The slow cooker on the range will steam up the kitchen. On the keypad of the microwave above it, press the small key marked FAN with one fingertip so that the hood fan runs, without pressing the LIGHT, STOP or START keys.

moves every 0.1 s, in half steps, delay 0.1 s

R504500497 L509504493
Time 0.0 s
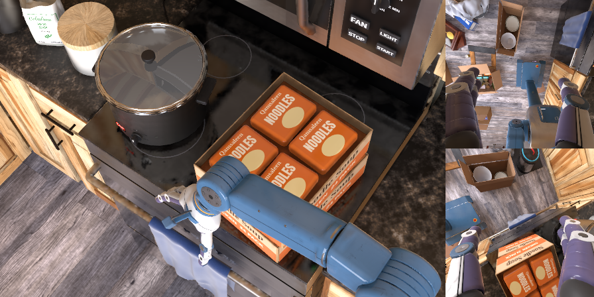C561 R464794371461592505450474582126t500425646i512574647m488574647e557735316 L404769278501600500559500581126t500575645i512426647m488426647e468744232

R504496499502498500500
R508496503506494497500 L507502495
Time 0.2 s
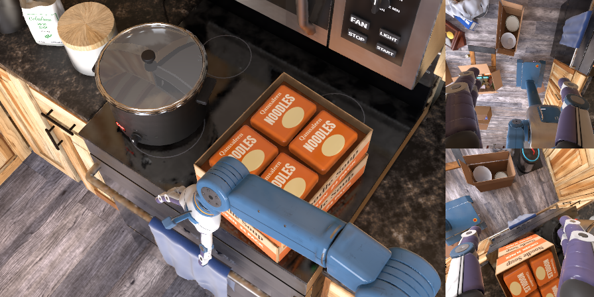C561 R464794371461592505450473582126t500425646i512574647m488574647e557735316 L404768278501600500559500581126t500575645i512426647m488426647e468743232

R515496510511484492500
R521494519519474487500
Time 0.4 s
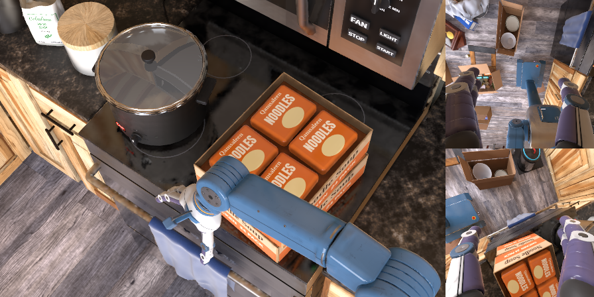C561 R465793371462592507446472579126t500425646i512574647m488574647e557735316 L404768278501600500559500581126t500575645i512426647m488426647e468744232

R528492531524464481500
R537486539531456474500
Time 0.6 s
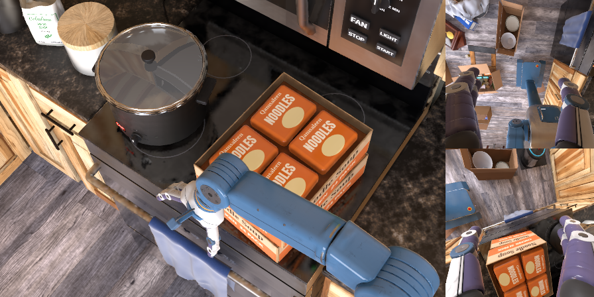C561 R467793374466594510436469570126t500425646i512574647m488574647e557735317 L404768278501600500559500581126t500575645i512426647m488426647e467744232

R545482549534448469500
R552476556535442461500
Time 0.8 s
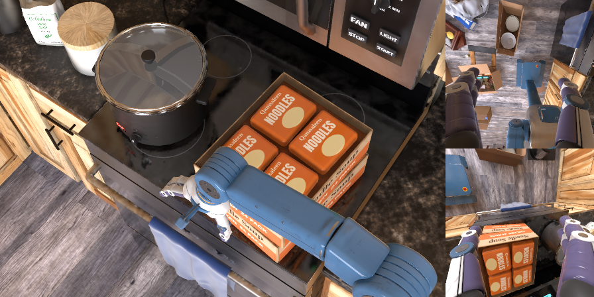C561 R471792379474595516421469554126t500425646i512574647m488574647e556735318 L404768278501600500559500581126t500575645i512426647m488426647e467744232

R561470563536438453500
R567464566535438447500
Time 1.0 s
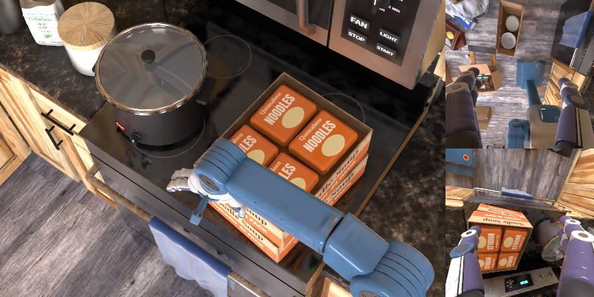C561 R477789386484596523407477530126t500425646i512574647m488574647e555736320 L404768278501600500559500581126t500575645i512426647m488426647e467744232

R574454569533440441500
R580446568528440436500
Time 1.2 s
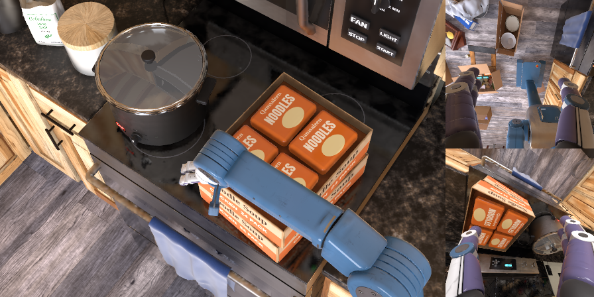C561 R484785394496594533400495505126t500425646i512574647m488574647e555736321 L404768278501600500559500581126t500575645i512426647m488426647e467744232

R581440562521446433500
R582436556515454431500
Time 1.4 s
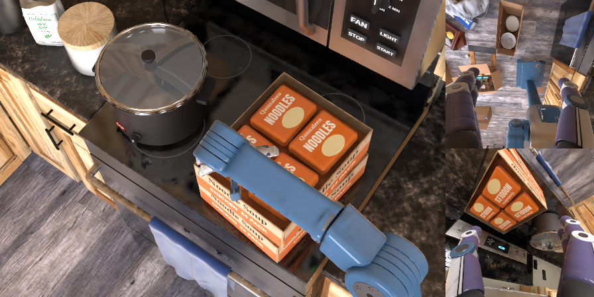C561 R493779402510590542403519483126t500425646i512574647m488574647e554737323 L404768278501600500559500581126t500575645i512426647m488426647e467744232

R581434548509460432500
R578434538505468433500
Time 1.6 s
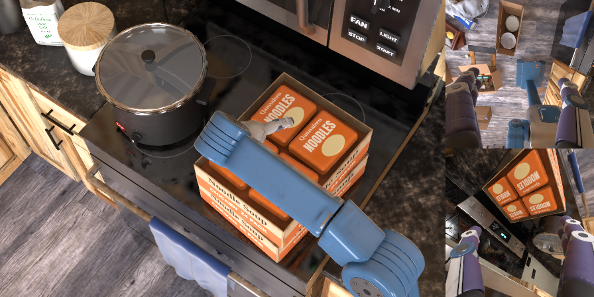C561 R501771409524583549415543469126t500425646i512574647m488574647e553738325 L404768278501600500559500581126t500575645i512426647m488426647e467744232

R572436527502476439500
R565440520497482446500
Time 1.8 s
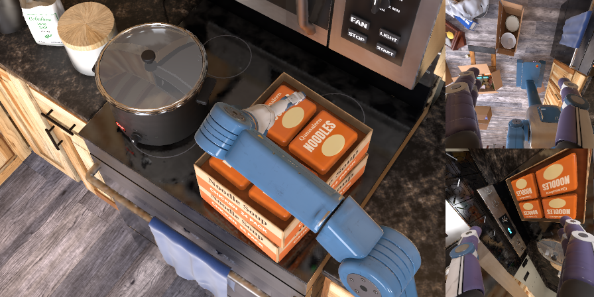C561 R509764413537576554432562460126t500425646i512574647m488574647e552739327 L404768278501600500559500581126t500575645i512426647m488426647e467744232

R556450511496488454500 L509504493
R549458506495490462500
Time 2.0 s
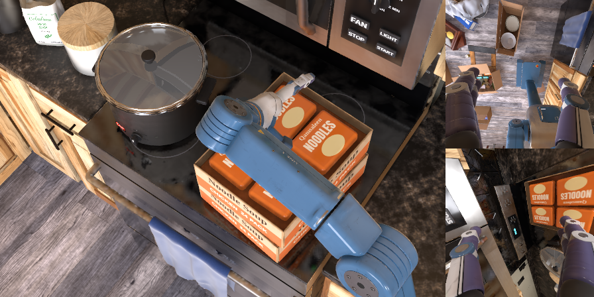C561 R516758415547569555448572455126t500425646i512574647m488574647e551739328 L404768278501600500559500581126t500575645i512426647m488426647e467744232

R538468501494494472500
R526478499497498480500
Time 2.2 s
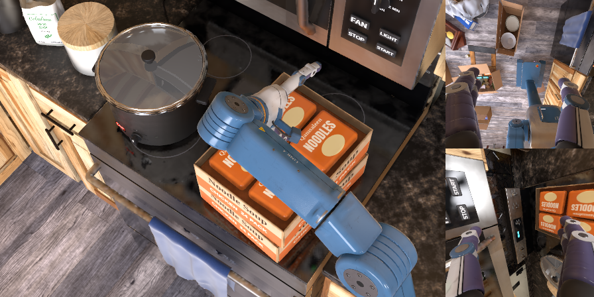C561 R520754416553564556459577452126t500425646i512574647m488574647e551739328 L404768278501600500559500581126t500575645i512426647m488426647e468744232

R516490496
hold
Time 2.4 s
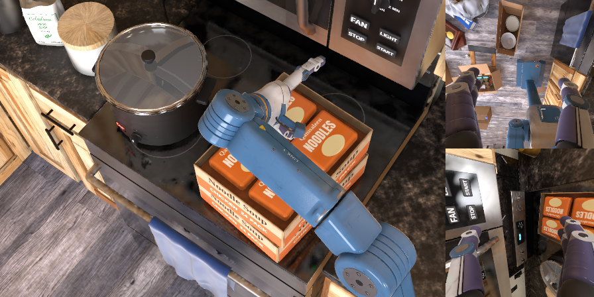C561 R522752416557561555464579451126t500425646i512574647m488574647e551740329 L404768278501600500559500581126t500575645i512426647m488426647e468744232

R505498495500500498500
hold
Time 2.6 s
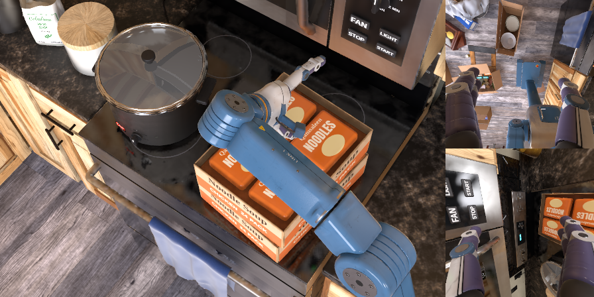C561 R522751416557560555464579451126t500425646i512574647m488574647e551740329 L404768278501600500559500581126t500575645i512426647m488426647e468744232

hold
R525488507
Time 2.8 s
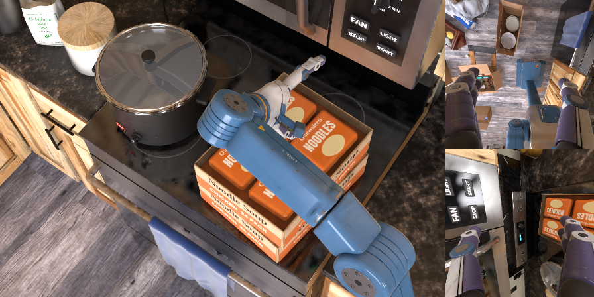C561 R522751416558560555465579450126t500425646i512574647m488574647e551740329 L404768278501600500559500581126t500575645i512426647m488426647e468744232

R545476516
R555472523
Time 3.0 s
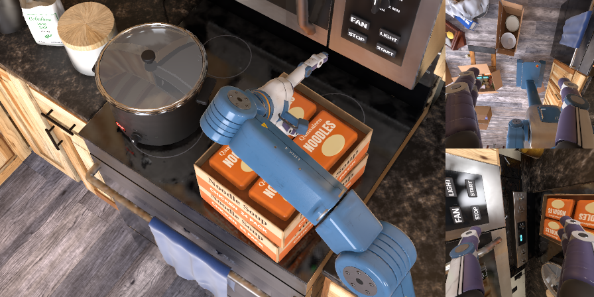C561 R525749418558560555465579450126t500425646i512574647m488574647e551740330 L404769278501600500559500581126t500575645i512426647m488426647e468744232

R558474527
R552480529
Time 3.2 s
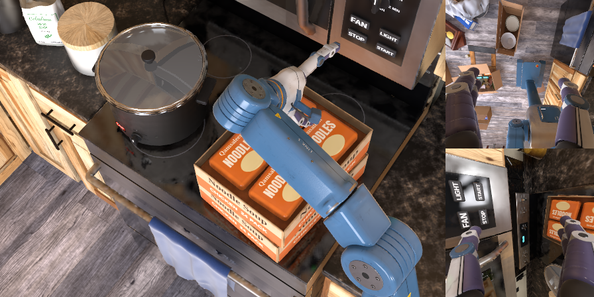C561 R531746421557560555464579450126t500425646i512574647m488574647e554740332 L404768278501600500559500581126t500575645i512426647m488426647e468744232

R544488530
R534496526
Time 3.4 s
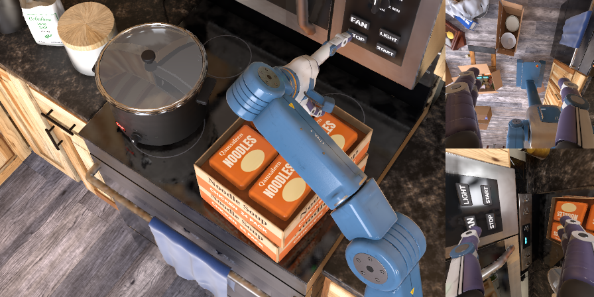C561 R536744425557561555464579450126t500425646i512574647m488574647e555741334 L405768278501600500559500581126t500575645i512426647m488426647e468744232

R525502519
R522502515
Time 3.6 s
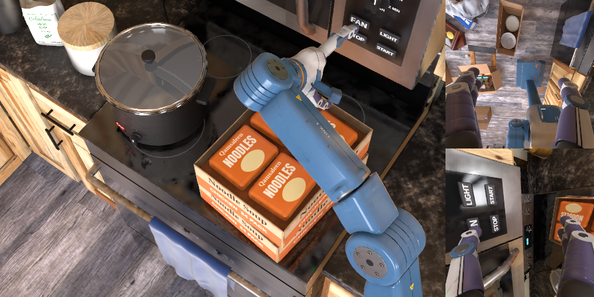C561 R538744428557561555464579450126t500425646i512574647m488574647e556742337 L404768278501600500559500581126t500575645i512426647m488426647e468744232

R519502510
R514502502
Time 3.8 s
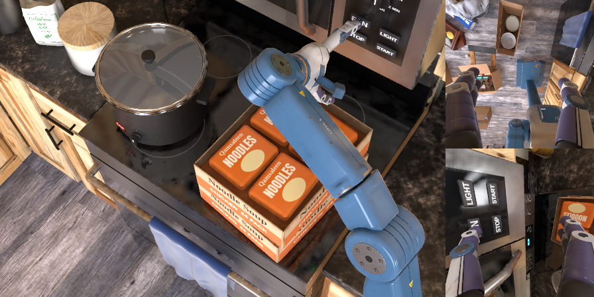C561 R539743430558560555465579451126t500426646i512574647m488574647e556743338 L404768278501600500559500581126t500575645i512426647m488426647e468744232

R514506500500502502500
Rt500496499
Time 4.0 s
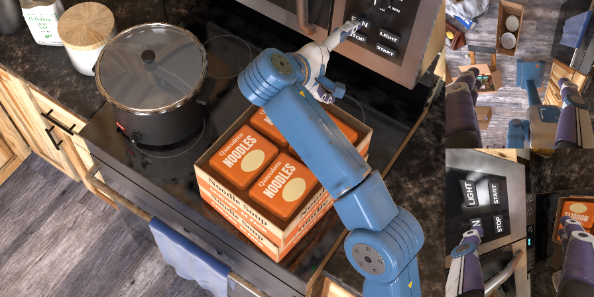C561 R539743430558560556465580451126t500428647i512574647m488574647e556743339 L404769278501600500559499581126t500575645i512426647m488426647e468744232

Rt500496498 L512502498500500502500
R514506500498500502500t500495498
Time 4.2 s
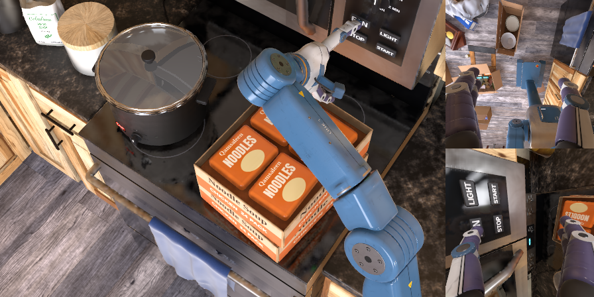C561 R539743430558559556465580452126t500428647i512574647m488574647e556743339 L404769278501600500559500581126t500575645i512426647m488426647e468744232

hold
Rt500494498
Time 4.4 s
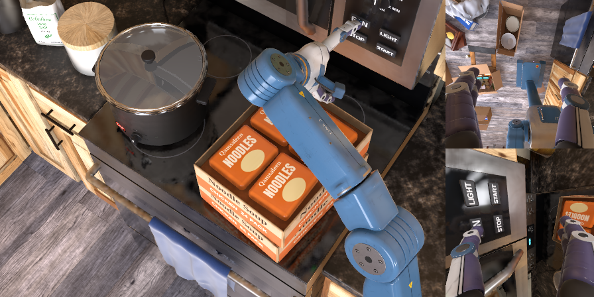C561 R539743431558559556465580452126t500428647i512574647m488574647e556743339 L404768278500600500559500581126t500575645i512426647m488426647e468744232

Rt500493497
hold
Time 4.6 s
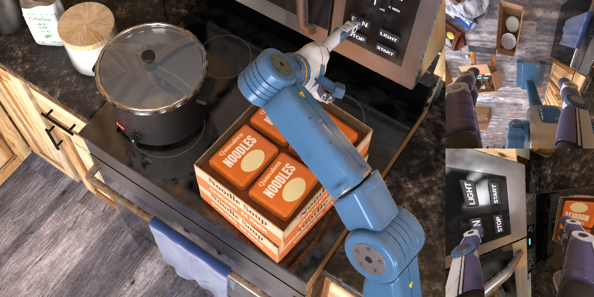C561 R539743430558559556465580452126t500428647i512574647m488574647e556743339 L404768278500600500559500581126t500575645i512426647m488426647e468743232

R514506498t500492496
R502508486
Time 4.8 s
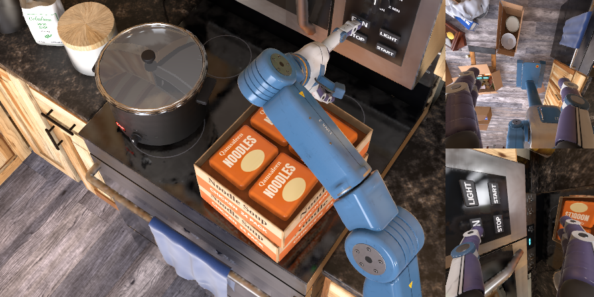C561 R539743430558559556465580452126t500428647i512574647m488574647e556743339 L404768278500600500559500581126t500575645i512426647m488426647e468743232

R490508467t500492496
R470512443t500495498
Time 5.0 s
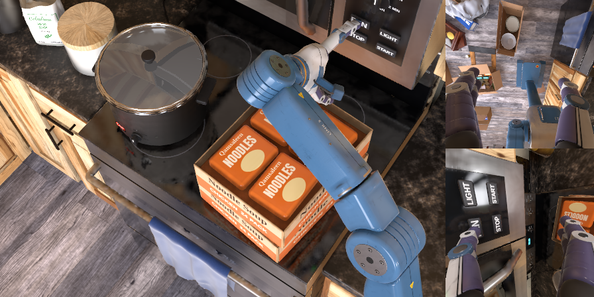C561 R538744429558560556464580451126t500422644i512574647m488574647e556743338 L404768278500600500559500581126t500575645i512426647m488426647e468743232

R454516423t500502501 L509504491
R444522413t500504502
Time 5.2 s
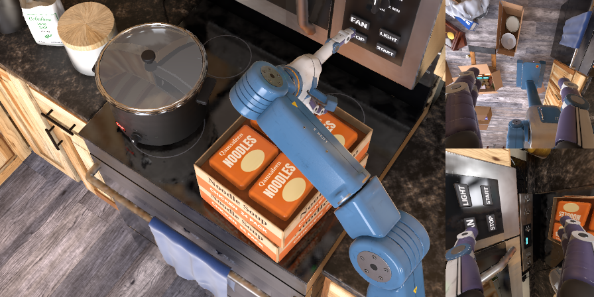C561 R534745423557560556464580451126t500419643i512574647m488574647e557741334 L405768279500600500559500581126t500575645i512426647m488426647e468743232

R446530414t500505503
R454532425
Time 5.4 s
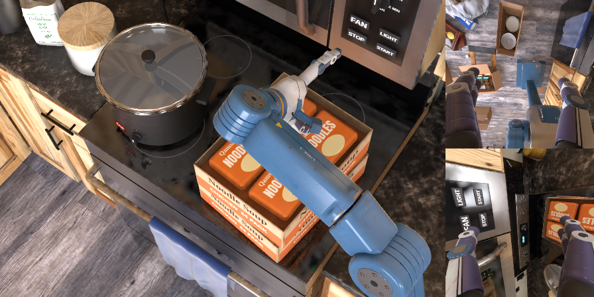C561 R527748414558560556464580452126t500423644i512574647m488574647e556738328 L404768278500600500559500581126t500575645i512426647m488426647e468743232

R462530438t500502501
R474522459t500501500
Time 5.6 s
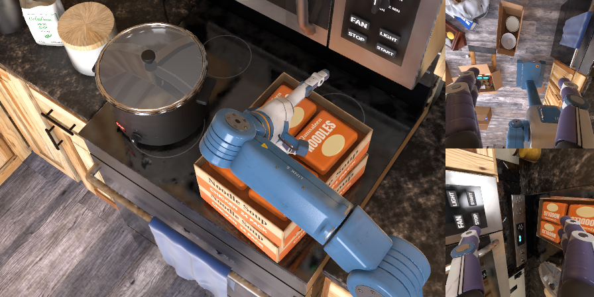C561 R522752406558560556464580451126t500424646i512574647m488574647e555737322 L404768278500600500559500581126t500575645i512426647m488426647e468743232

R494508483
R503500494
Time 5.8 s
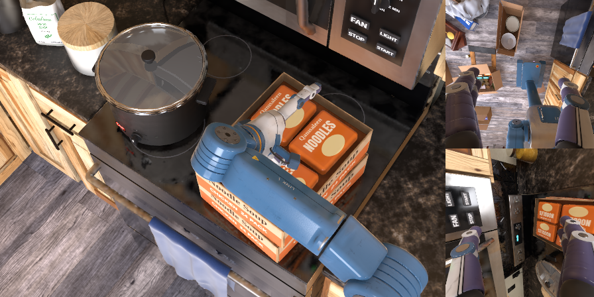C561 R520754403558560556464580451126t500425646i512574647m488574647e553736319 L404768278500600500559500581126t500575645i512426647m488426647e468743232

hold
hold
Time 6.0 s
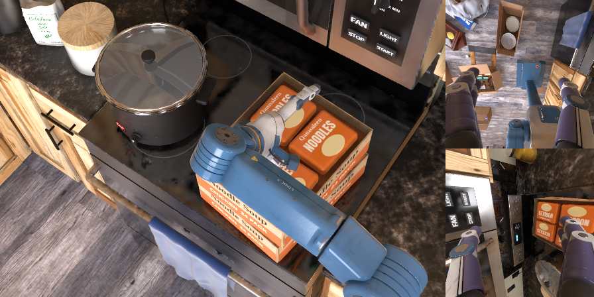C561 R519754403557560555464579451126t500425645i512574647m488574647e553736318 L404768278500600500559500581126t500575645i512426647m488426647e468743232

hold
hold
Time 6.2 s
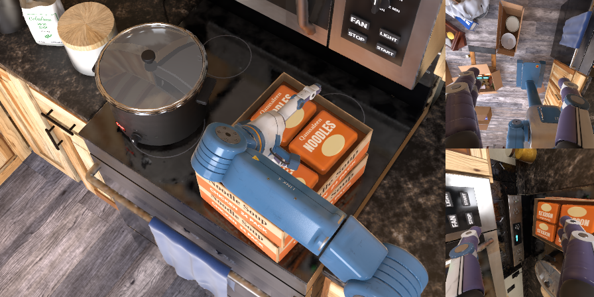C561 R520754403557560555464579451126t500425645i512574647m488574647e553736318 L405768278500600500559500581126t500575645i512426647m488426647e468743232

R507498495
R507498495
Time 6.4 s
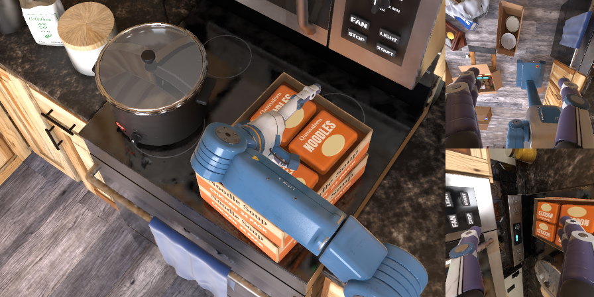C561 R520754403557560555464579451126t500425645i512574647m488574647e553736318 L404768278500600500559500581126t500575645i512426647m488426647e468743232

hold
hold
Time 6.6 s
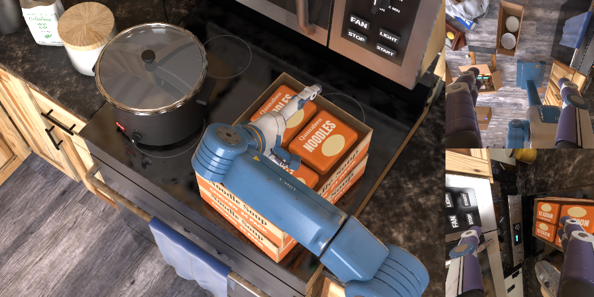C561 R520754403557560555464579451126t500425645i512574647m488574647e553736318 L404768278500600500559500581126t500575645i512426647m488426647e468743232

hold
hold
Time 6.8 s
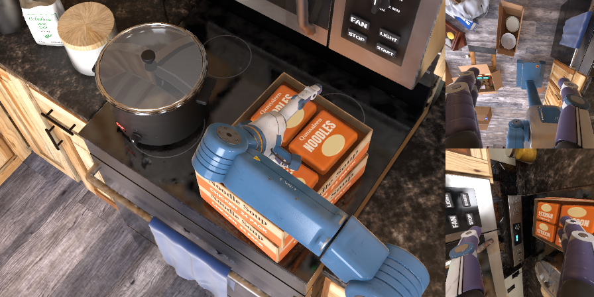C561 R520754403557560555464579451126t500425645i512574647m488574647e553736318 L404768278500600500559500581126t500575645i512426647m488426647e468743232

hold
hold
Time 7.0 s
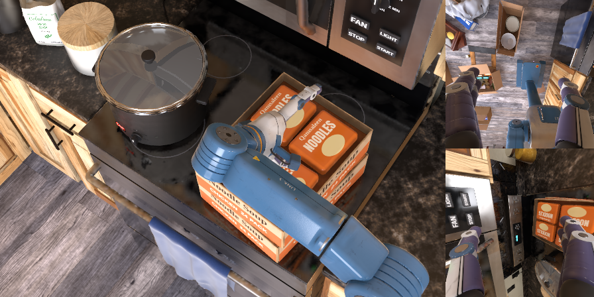C561 R520754403557560555464579451126t500425645i512574647m488574647e553736318 L404768278500600500559500581126t500575645i512426647m488426647e468743232

hold
hold
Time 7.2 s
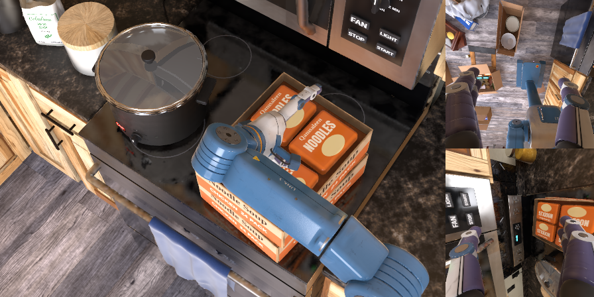C561 R520754403557560555464579451126t500425645i512574647m488574647e553736318 L404768278500600500559500581126t500575645i512426647m488426647e468743232

hold
hold
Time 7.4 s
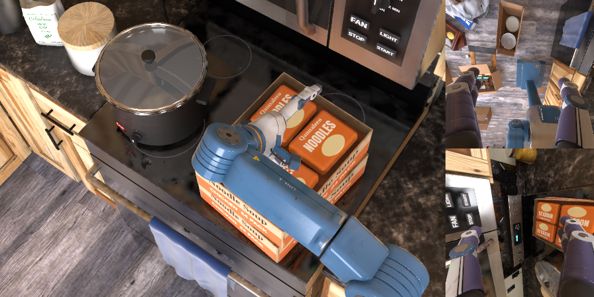C561 R520754403557560555464579451126t500425645i512574647m488574647e553736318 L404768278500600500559500581126t500575645i512426647m488426647e468743232

hold
hold
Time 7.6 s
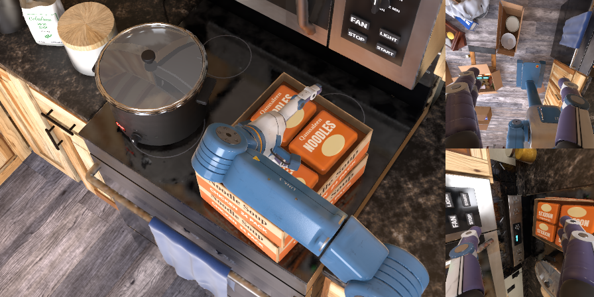C561 R520754403557560555464579451126t500425645i512574647m488574647e553736318 L404768278500600500559500581126t500575645i512426647m488426647e468743232

hold
hold
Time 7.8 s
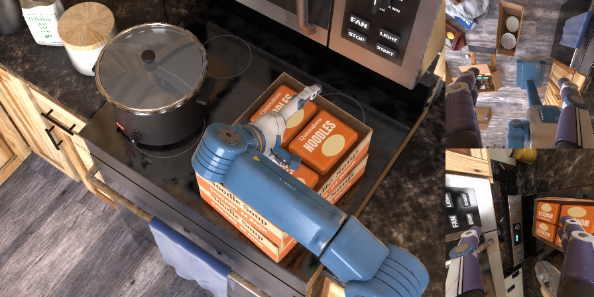C561 R520754403557560555464579451126t500425645i512574647m488574647e553736318 L404768278500600500559500581126t500575645i512426647m488426647e468743232

hold
hold
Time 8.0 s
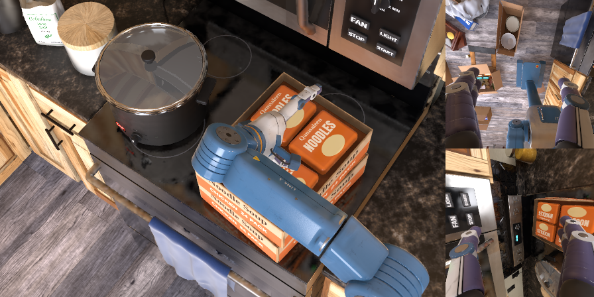C561 R520754403557560555464579451126t500425645i512574647m488574647e553736318 L404768278500600500559500581126t500575645i512426647m488426647e468743232

hold
hold
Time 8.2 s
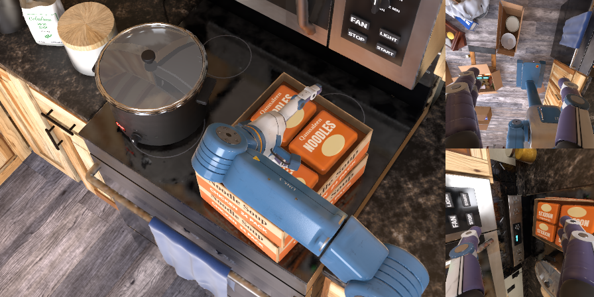C561 R520754403557560555464579451126t500425645i512574647m488574647e553736318 L404768278500600500559500581126t500575645i512426647m488426647e468743232

hold
hold
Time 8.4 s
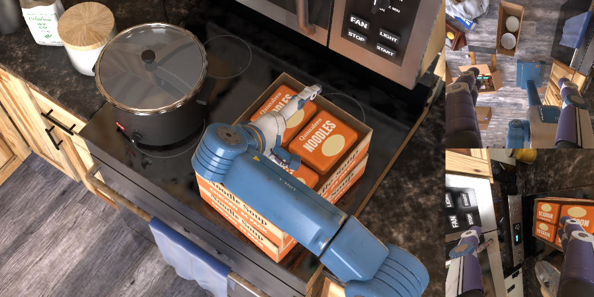C561 R520754403557560555464579451126t500425645i512574647m488574647e553736318 L404768278500600500559500581126t500575645i512426647m488426647e468743232

done
